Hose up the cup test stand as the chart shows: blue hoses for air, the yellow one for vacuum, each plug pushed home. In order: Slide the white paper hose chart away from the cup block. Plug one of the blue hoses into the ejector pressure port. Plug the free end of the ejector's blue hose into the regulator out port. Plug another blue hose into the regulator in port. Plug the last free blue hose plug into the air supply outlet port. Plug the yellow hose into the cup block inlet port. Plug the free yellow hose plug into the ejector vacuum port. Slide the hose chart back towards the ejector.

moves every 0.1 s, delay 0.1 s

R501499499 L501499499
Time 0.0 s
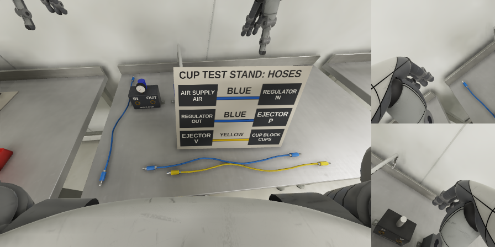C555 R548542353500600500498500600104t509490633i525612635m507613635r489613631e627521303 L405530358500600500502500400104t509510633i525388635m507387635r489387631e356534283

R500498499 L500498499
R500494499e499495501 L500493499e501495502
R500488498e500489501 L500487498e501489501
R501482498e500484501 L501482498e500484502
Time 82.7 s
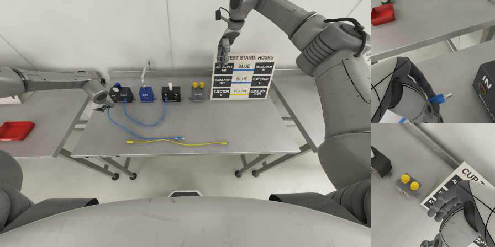C556 R546588400503586449494551586043t514521634i525580635m507580635r489581631e592542332 L376655387520591537597476505000t518459621i519437622m507451568r489454560e370549305

L500508512502501500500t504470484
L500502503t504470484
L501499499t503472486i506527481
Lt502477489i505523485m500500499r500499499
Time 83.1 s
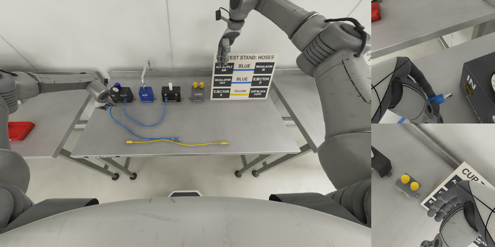C556 R546588400503586448494552585043t514521634i525580635m507580635r489581631e592542331 L375659393522590537597476502000t518459621i519437622m507451568r489454560e373554307

Lt501482493i504519489m500499498
Lt500487496i502514493
Lt501487496
L502498499t501486495m500501501r500500501
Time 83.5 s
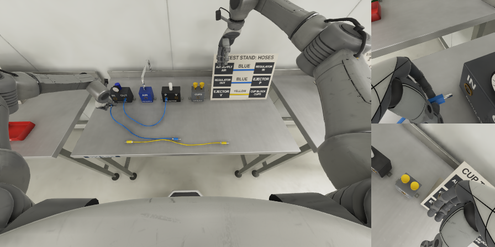C556 R546588400503586448494552585043t514521634i525580635m507580635r489581631e592542331 L375659393522590537597476502001t518460622i519437622m507450566r489453559e373554308

L502498499t501486494
Lt501486494
Lt501486494m500500501
Lt501486495
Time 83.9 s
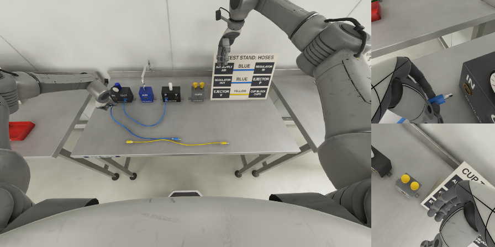C556 R546588400503586448494552585043t514521634i525580635m507580635r489581631e592542331 L375659393522590538597476502001t518461622i519437622m507451567r489453560e374554308

Lt501486495r500501500
Lt501486495
Lt501486495
Lt501486495
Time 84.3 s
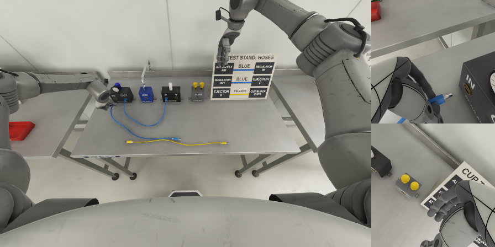C556 R546588400503586448494552585043t514521634i525580635m507580635r489581631e592542331 L375659393522590537597476502001t518461622i519437622m507451568r489454560e374554308

Lt501486494
Lt500486494
L501499502t500486494
L501498509499500500500t500486495
L501498514498500500500t500486495
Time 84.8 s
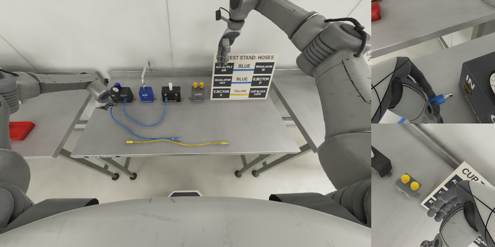C556 R546588400503586448494552585043t514521634i525580635m507580635r489581631e592542331 L375659394522590538597476502001t518461622i519437622m507451568r489454560e374555308

L501498514t500484494i503515492
L501498510t501481492i504518490
Lt501480491i504519489
Lt500485494i503514492
